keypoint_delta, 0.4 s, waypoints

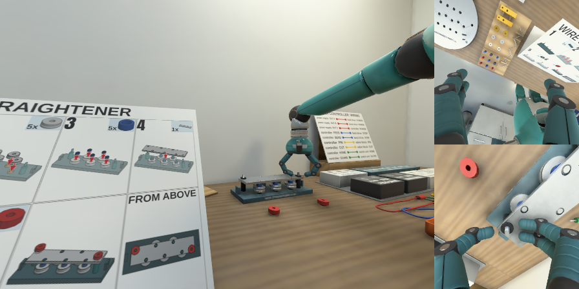R 312 142 551, 1 100 0, -90 0 44, 36, tips 0 -28 130, 12 26 131, -12 26 131. L -464 -174 7, 0 100 0, 75 0 66, 126, tips 0 75 145, 12 -74 147, -12 -74 147. Base. Head -41 2. Camera 202, 0 4 100, 100 0 0

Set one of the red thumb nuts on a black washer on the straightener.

R501485488502499506498499496t500500501i500500500m500500500 L500500500 B500500500 E501500
